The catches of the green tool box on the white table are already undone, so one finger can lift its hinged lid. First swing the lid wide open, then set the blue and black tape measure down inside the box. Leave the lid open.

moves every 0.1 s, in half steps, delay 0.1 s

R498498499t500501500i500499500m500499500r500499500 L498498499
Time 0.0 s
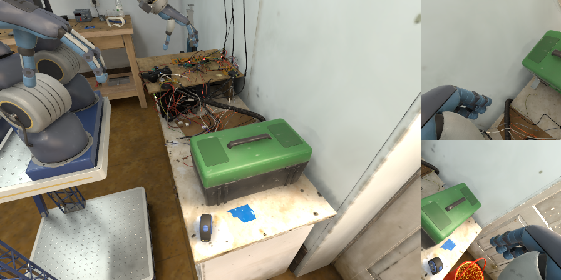C541 R443534329500600500595500530080t513490603i518589604m503590605r489590602e357483370 L476554431500600500404500470081t513510603i518411604m503411605r489410602e375478432

R500500500t500505501i500495501m500495500r500495500
R504504501i500493501
R513512504500502500500t500505501m500495500r500495500
R524520505500504500500t500505501m500499500r500496500
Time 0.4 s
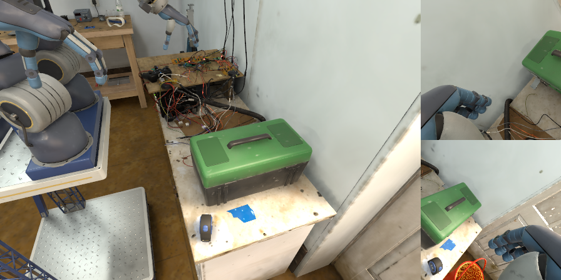C541 R445535330500600500596500530077t513494604i518583605m503585605r490585602e358483370 L476554431500600500404500470081t513510603i518411604m503411605r489410602e375478432

R536530504500504500500t500514501i500494501m500497500
R546544505500504500500t500505501i500498500m500498500r500499500
R554558507501506498500t500510501i500494501m500496500
R558568508501508498500t500493499i500503499m500499500
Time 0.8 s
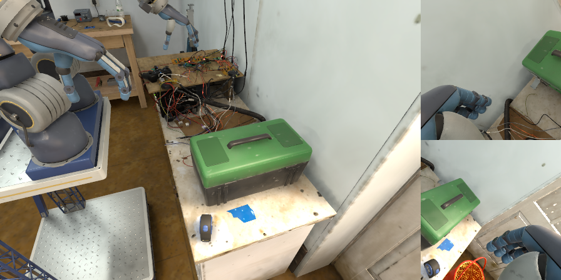C541 R454543331500600500596500526064t513503606i518578606m503582605r490582602e364481368 L476554431500600500404500470081t513510603i518411604m503411605r489410602e375478432

R560574509500508500500
R562578510498508499500
R560580509499508498500i500502500
R557580506501508498500
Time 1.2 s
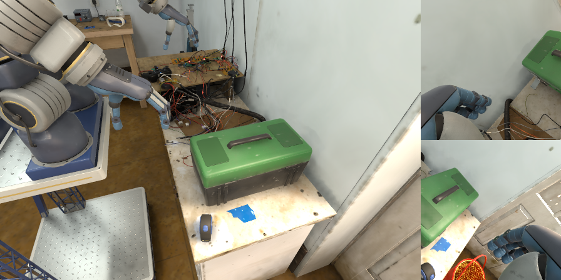C541 R466558333500600500598500521070t513498605i518581605m503581605r490582602e379478364 L476554431500600500404500470081t513510603i518411604m503411605r489410602e375478432

R553582505500508500500
R548586508500508500500
R544586505501508498500
R542584500499510498500
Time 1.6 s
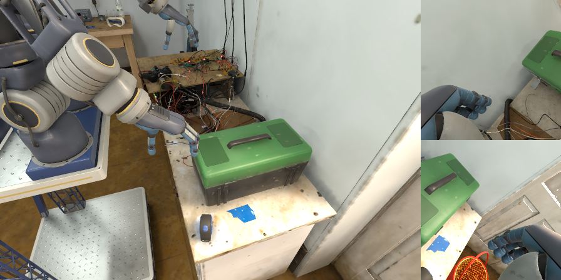C541 R479577334499600500599501515072t513497605i518582605m503581605r490582602e402479363 L476554431500600500404500470081t513510603i518411604m503411605r489410602e375478432

R537586500499510498500
R532586503501508498500
R529588502500508500500
R525592501500508500500
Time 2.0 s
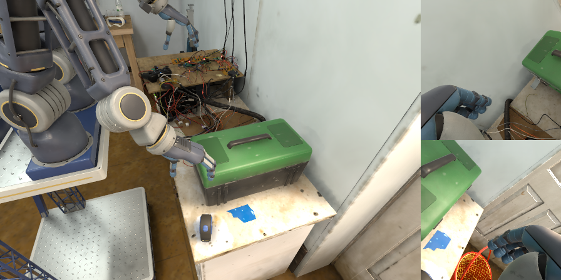C541 R488599335500600500600500508072t513497605i518582605m503581605r490582602e425485362 L476554431500600500404500470081t513510603i518411604m503411605r489410602e375478432

R520594502501508498500
R518592501499508498500
R514586502499508498500
R510578503501508498500e569566505
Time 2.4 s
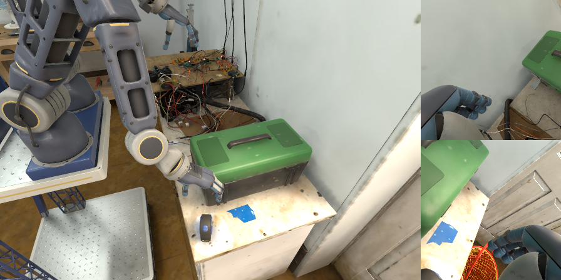C541 R493618335500600500600500502072t513497605i518582605m503581605r490582602e447499363 L476554431500600500404500470081t513510603i518411604m503411605r489410602e375478432

R506564502
R502548501500504500500
R499534502
R498522499500502500500
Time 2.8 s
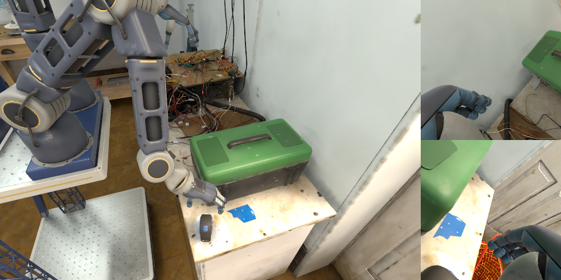C541 R494634335500600500600500498072t513497605i518582605m503581605r490582602e460512364 L476554431500600500404500470081t513510603i518411604m503411605r489410602e374478432

R500510500
R500502500
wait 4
R496496499
hold
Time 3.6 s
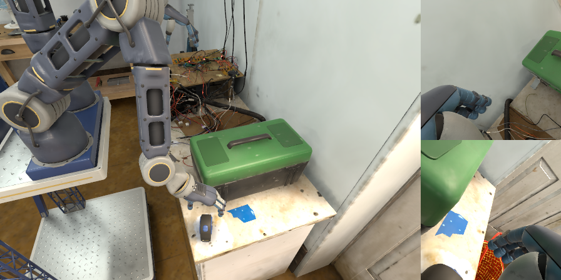C541 R495636335500600500600500497072t513497605i518582605m503581605r490582602e462515364 L476554431500600500404500470081t513510603i518411604m503411605r489410602e375478432

hold
hold
R498506501
R498518501
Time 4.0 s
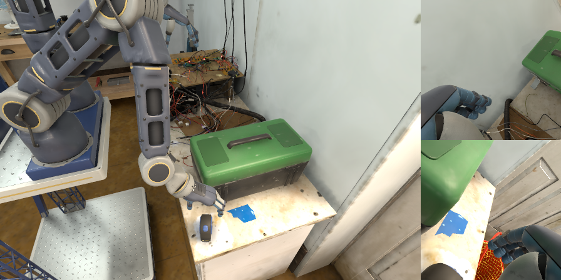C541 R494636335500600500600500497072t513497605i518582605m503581605r490582602e462515364 L476554431500600500404500470081t513510603i518411604m503411605r489410602e375478432

R498534501
R497548503
R499554504e538564521
R499552504
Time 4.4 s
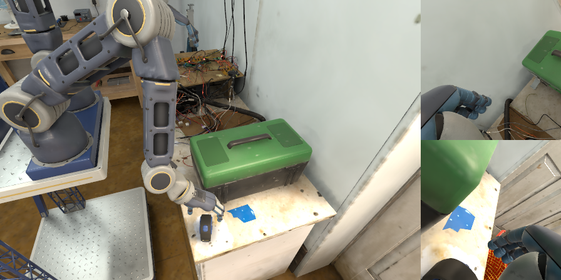C541 R494645336500600500600500497072t513497605i518582605m503581605r490582602e467522365 L476554431500600500404500470081t513510603i518411604m503411605r489410602e375478432

R499550504
R499550504
R497540503
R498526501
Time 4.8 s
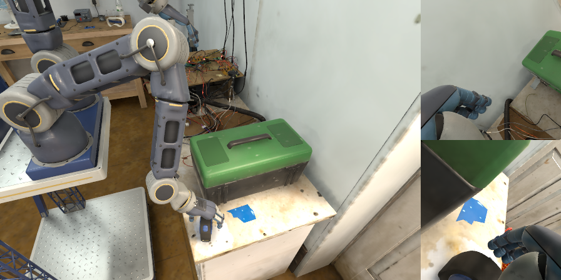C541 R494657337500600500600500497072t513497605i518582605m503581605r490582602e473535368 L476554431500600500404500470081t513510603i518411604m503411605r489410602e375478432

R498512501
hold
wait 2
Rt500505500i500495500m500495500r500495500
hold
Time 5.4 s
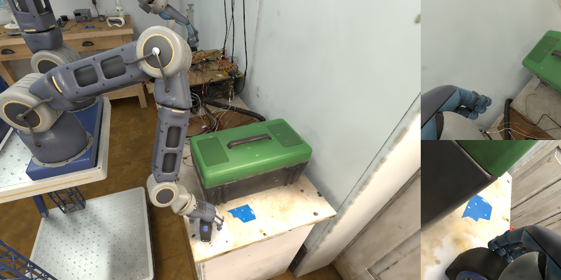C541 R494659337500600500600500497072t513497605i518582605m503581605r490582602e475539368 L476554431500600500404500470081t513510603i518411604m503411605r489410602e375478432

Rt500504500i500496500m500495500r500495500
Rt500504500i500495500m500495500r500495500
Rt500504500m500495500r500495500
Rt500504500i500495500m500495500r500495500
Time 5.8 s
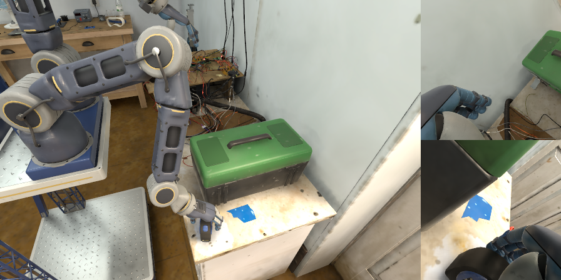C541 R494659337500600500600500497060t513502605i518576605m503575605r490576602e475539368 L476554431500600500404500470081t513510603i518411604m503411605r489410602e375478432

Rt500504500i500495500m500495500r500495500
Rt500504500i500495500m500495500r500495500
Rt500504500i500495500m500495500r500495500
Rt500504500i500495500m500495500r500495500
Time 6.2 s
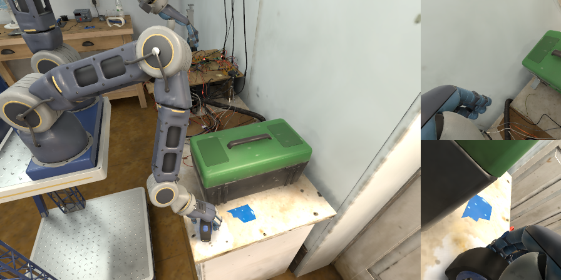C541 R494659337500600500600500497050t513507605i518570605m504569605r490570602e475539368 L476554431500600500404500470081t513510603i518411604m503411605r489410602e375478432

Rt500504500i500495500m500495500r500495500
Rt500504500i500495500m500495500r500495500
Rt500504500i500495500m500495500r500495500
Rt500505500i500495500m500501500r500495500
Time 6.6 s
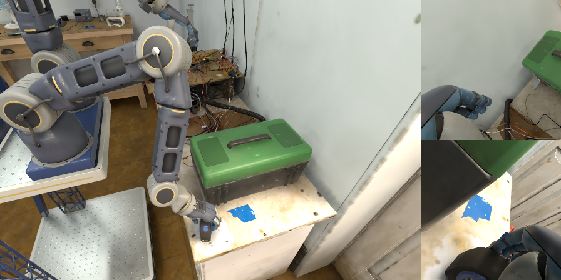C541 R494659337500600500600500497040t513511605i518564605m504564605r490564602e475539368 L476554431500600500404500470081t513510603i518411604m503411605r489410602e375478432

Rt500505500i500494500m500502500r500495500
Rt500505500i500494500r500495500
Rt500501500i500499500m500499500r500499500
Rt501511498i500494498m500496499r500498499
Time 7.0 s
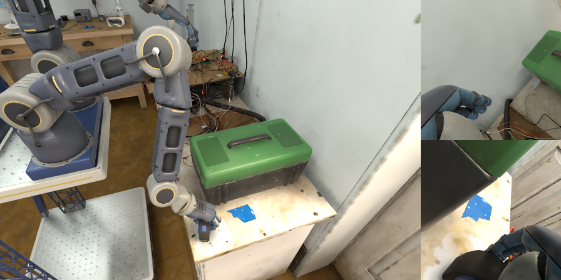C541 R494659337500600500600500497032t513516605i518558606m504563605r490558602e475539368 L476554431500600500404500470081t513510603i518411604m503411605r489410602e375478432

Rt502522494i500488496m500493498r500496499
Rt502529490i499484494m500492497
Ri499484495
Rt502528491i499482495m500494499r500495499
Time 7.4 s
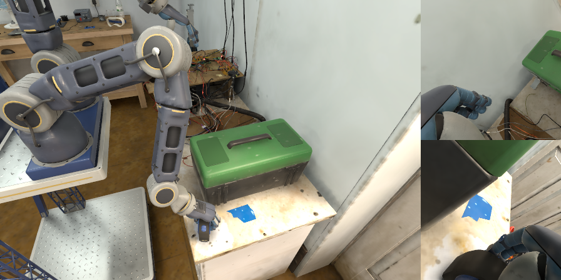C541 R494659337500600500600500497027t513519604i518558605m503558604r489558602e475539368 L476554431500600500404500470081t513510603i518411604m503411605r489410602e375478432

hold
Ri500481494
Rr501495498
R498496499
R498488499
R499476498e496488522
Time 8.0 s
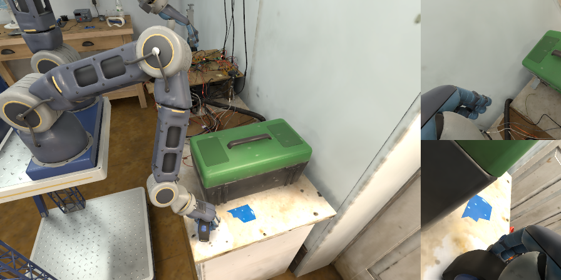C541 R494659337500600500600500497026t514519605i518557606m503558605r490557602e475539368 L476554431500600500404500470081t513510603i518411604m503411605r489410602e375478432

R497460497500498500500e491478524
R495448496500492500500e483460508
R491440495498486499500e477448491
R487438496498480499500
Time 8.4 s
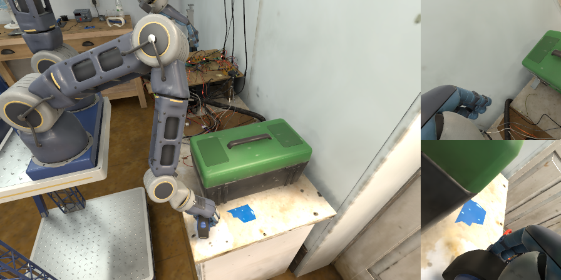C541 R494653336500600500600500499026t514519605i518557606m503558605r490557602e473534371 L476554431500600500404500470081t513510603i518411604m503411605r489410602e374478432

R480438496500478500500t500528490i499482494r500496499
R477440493500480500500
R473442492500480500500
R469444491500480500500
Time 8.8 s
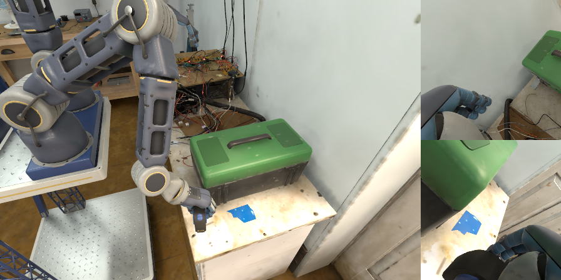C541 R490640335500600500599500514026t513519604i517558606m503558605r489557602e467522368 L476554431500600500404500470081t513510603i518411604m503411605r489410602e375478432

R467446492502482501500
R466452494502484501500
R469456493500486500500
R474464495500490500500
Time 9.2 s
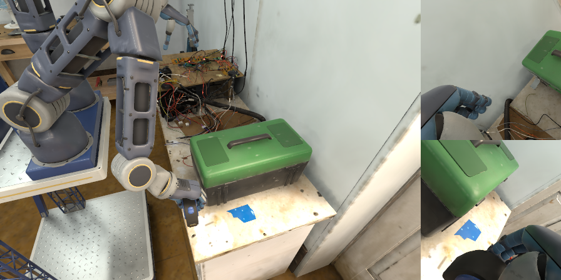C541 R484629334500600500596500528026t513519604i517558606m503558605r489557602e460512365 L476554431500600500404500470081t513510603i518411604m503411605r489410602e375478432

R483478495500494500500
R490488497500496500500
hold
hold
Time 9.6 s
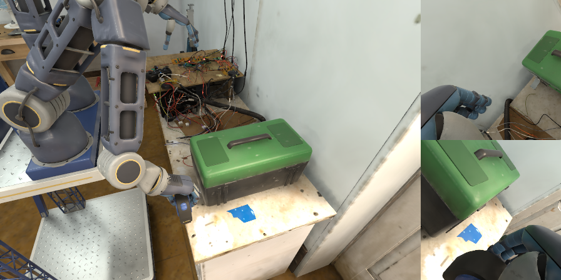C541 R479623333500600500594500535026t513519604i517558606m503558605r489557602e456507364 L476554431500600500404500470081t513510603i518411604m503411605r489410602e375478432

hold
Lt504498501i500498499
Lt528480501i501489495m500493499r500498499
Lt548455491i503481490m500482495r499490496
Lt544433474i504473480m500473490r497480490
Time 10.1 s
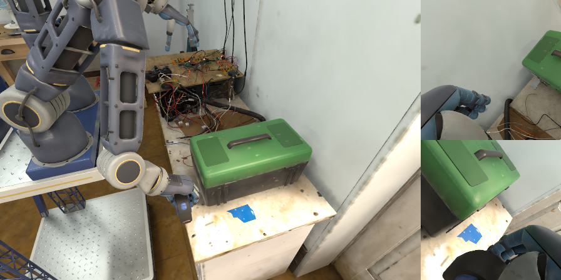C541 R479622333500600500594500535026t513519604i517558606m503558605r489557602e456507364 L476554431500600500404500470081t531500605i518405602m503406605r489409602e375478432

Lt512426461m500475487r497477487
Lt487444468m500480486r497480485
hold
Lt489491496i501499499m500496496
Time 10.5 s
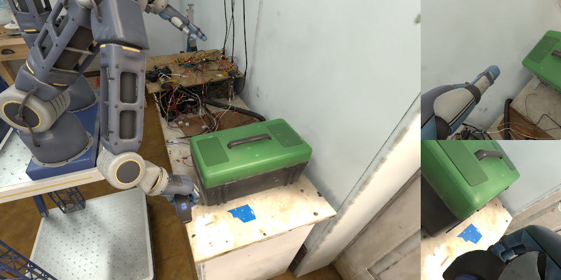C541 R479622333500600500594500535026t513519604i517558606m503558605r489557602e456507364 L476554431500600500404500470027t557420565i521384587m503375589r486382586e375478432

Lt494501504i502501501m500521514r500507505
Lt493509511i502510508m501567515r502546519
Lt488514513i502515511m501588481r505581498
Lt481515510i502514509m501565451r506574462
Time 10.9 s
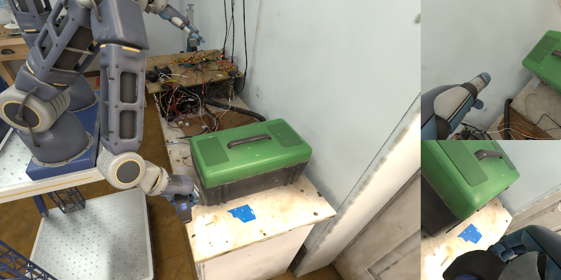C541 R479622333500600500594500535026t513519604i517558606m503558605r489557602e456507364 L476554431500600500404500470002t545420572i523392594m504421606r486410600e375478432

Li501509505r506540452
Lt492505501
Li500502500m500499494
Lt500502501r499500495
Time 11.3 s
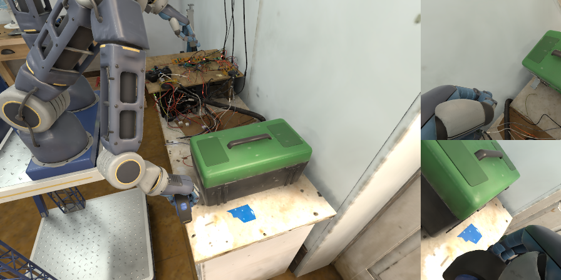C541 R479622333500600500594500535026t513519604i517558606m503558605r489557602e456507364 L476554431500600500404500470000t528432579i524407603m504467556r492469554e375478432

L498502501t500502501i500500499r499499496
L501506502498500499500m500500499
L505514506494500500500
Rt500527491m500494498 L508522507490502499500
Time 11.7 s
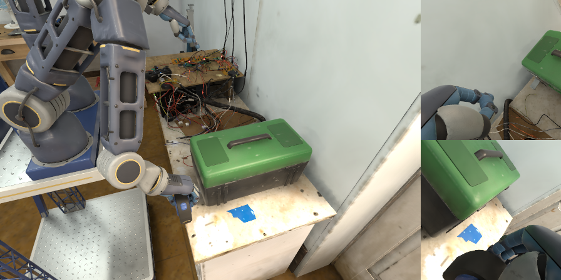C541 R479622333500600500594500535026t513519604i517558606m503558605r489557602e456507364 L477555431500600499404499471000t528434579i524410604m504466554r491468550e375478432

L514534508484504497500
L519544512480504498500
L523556513477504500500
L524566511473504500500
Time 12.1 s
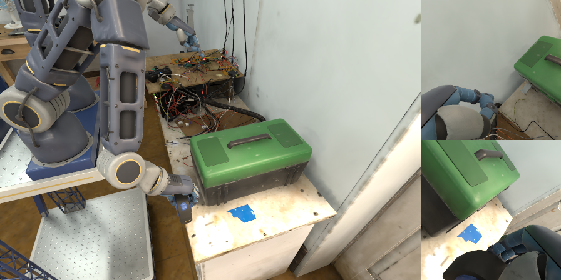C541 R479622333500600500594500535026t512519604i517557606m503558605r489558602e456507364 L481564433500599486404496473000t528434580i524411604m504466554r491468550e381478433

L526570512471504498500e567518555
L526572512471504498500
L528574512470506497500
L533574509470506497500
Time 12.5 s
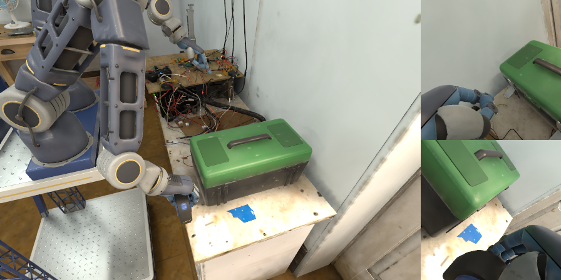C541 R479622333500600500594500535026t512519604i517557606m503558605r489558602e456507364 L487580435499594465403491478000t528434580i524411604m504466554r491468550e396482445

L535572510468504497500
L533574508467506499500
L532574505470506497500
L530574503470504497500
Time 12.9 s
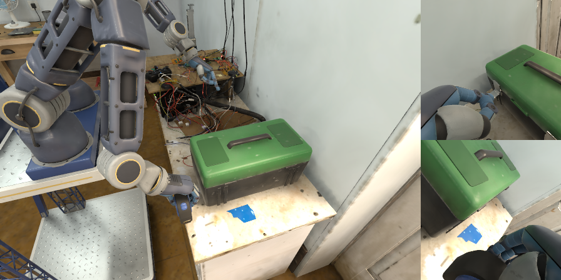C541 R479622333500600500594500535026t512519604i517557606m503558605r489558602e456507364 L494594436498584446402488484000t528434580i524411604m504466554r491468550e410499475

L529574502467504499500
L526576497467506499500
L524578495470504497500
L526578491470504497500
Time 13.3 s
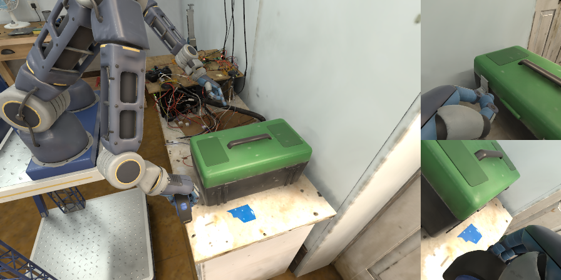C541 R479622333500600500594500535026t512519604i517557606m503558605r489558602e456507364 L501613435496566425401485492000t528434580i524411604m504466554r491468550e418527497

L528580489469506499500
L529582487469506499500
L525580484473504499500
L520568483480502498500
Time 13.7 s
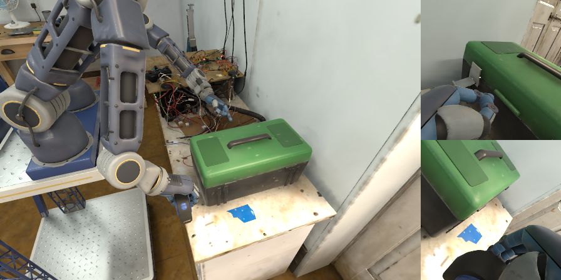C541 R479622333500600500594500535026t512519604i517557606m503558605r489558602e456507364 L507628433493550413401485499000t528434580i524411604m504466554r491468550e424557503

L515554484486502498500
L511540484
L508528488
L505516489
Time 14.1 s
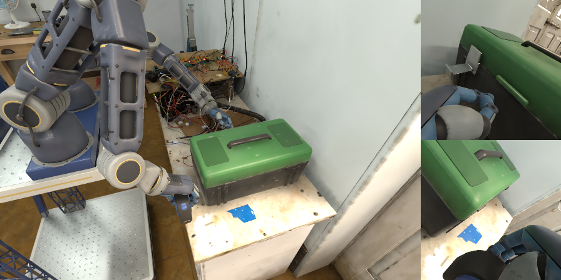C541 R479622333500600500594500535026t512519604i517557606m503558605r489558602e456507364 L511642429492540408401486502000t528434580i524411604m504466554r491468550e428574501

L502508492
hold
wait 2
Rm501493497
hold
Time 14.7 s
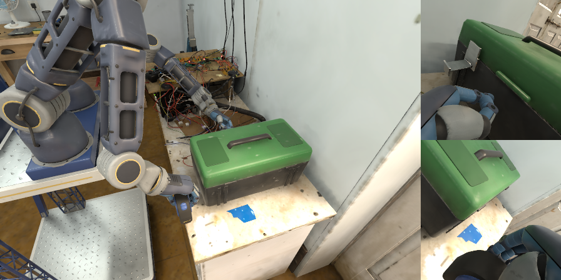C541 R479622333500600500594500535026t512519604i517557606m503558605r489558602e456507364 L512644428492540409401486502000t528434580i524411604m504466554r491468550e429577500

L496496501
hold
L498496499
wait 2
L500496492
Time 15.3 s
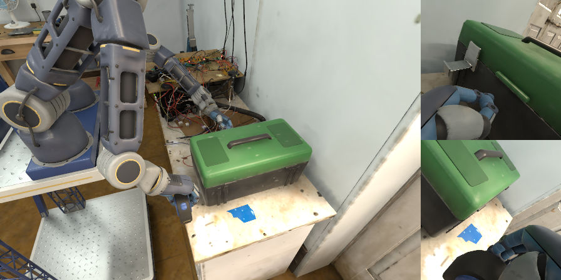C541 R479622333500600500594500535026t512519604i517557606m504558604r489558602e456507364 L512643428492540409401486502000t528434580i524411604m504466554r491468550e429576500

L501494484
L502494480
L504494480
L503494484
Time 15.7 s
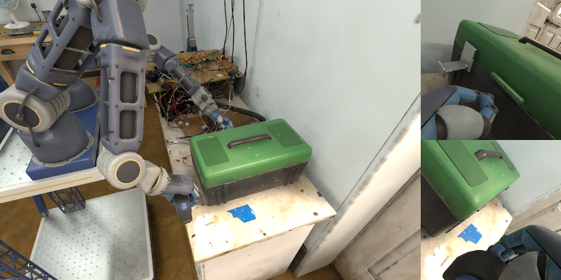C541 R479622333500600500594500535026t512519604i517557606m504558604r489558602e456507364 L512643425492540409401486502000t528434580i524411604m504466554r491468550e430576499

L501494488
L502494492
L502494494
hold
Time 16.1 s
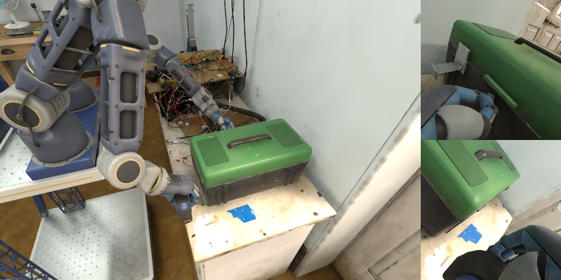C541 R479622333500600500594500535026t512519604i517557606m504558604r489558602e456507364 L513642422492540409401486502000t528434580i524411604m504466554r491468550e431576498

L498496499
hold
hold
L498492499
L498486499
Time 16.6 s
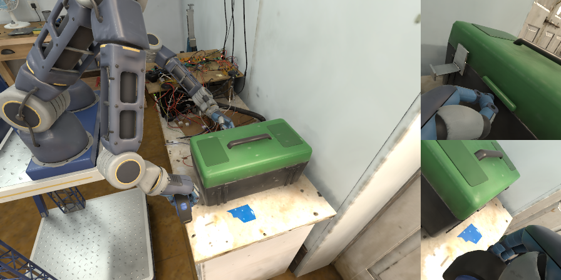C541 R479622333500600500594500535026t512519604i517557606m504558604r489558602e456507364 L513641422492540409401486502000t528434580i524411604m504466554r491468550e431576498

L498484499
L499484498
L498482499i501497498
L498478499i502497498
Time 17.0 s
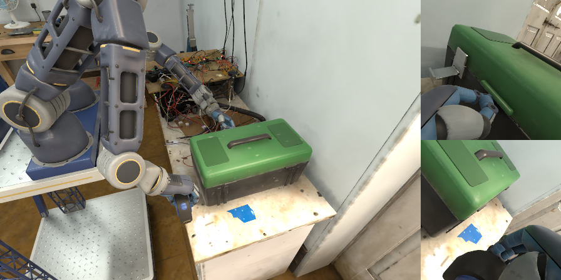C541 R479623333500600500594500535026t512519604i517557606m504558604r489558602e456507364 L513639422492540409401486502000t528434580i522411604m504466554r491468550e431574498

L501476498i503497497
L501474496i503496497
L499474496i504496497
L500472494500500500500i504496496
